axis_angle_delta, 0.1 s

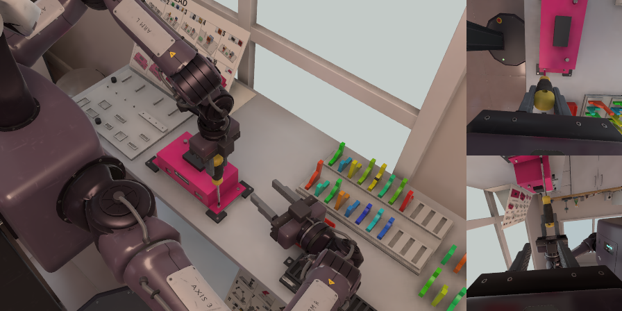R 374 -269 237, 14 99 -6, -99 14 4, 50. L 375 -117 197, 0 0 -100, 100 -3 0, 31. Base. Camera -76 -599 1038, 46 44 -77, 69 -73 0

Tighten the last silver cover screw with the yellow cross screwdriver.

right position: 0.0 0.0 0.0
left position: 0.0 0.0 -0.3; rotation: 0.72 0.68 -0.13 0.1; gripper: 0.0
base: 0.0 0.0 0.0
